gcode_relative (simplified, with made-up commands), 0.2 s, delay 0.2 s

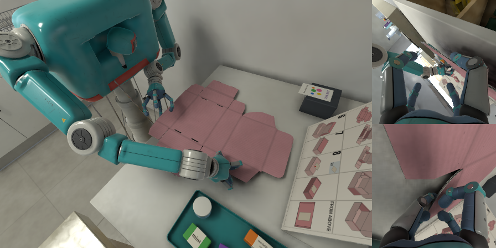R 630 -77 14, 28 54 -80, 63 52 57, 5, tips 0 0 123, 19 0 91, 0 19 91, -19 0 91. L 282 -38 96, 67 -67 -31, -23 22 -95, 85, tips 0 49 123, 49 0 123, 0 -49 123, -49 0 123. Base. Camera 720 -349 605, -45 47 -76, 80 59 -11

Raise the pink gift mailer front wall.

T1 G91 G1 X0.0 Y0.0 Z0.0 A0.0 B0.0 C0.0 S5.6
T2 G91 G1 X-0.3 Y0.2 Z-8.7 A0.0 B0.0 C0.0 S84.5
T2 M100 (thumb) 0.0 0.7 1.1
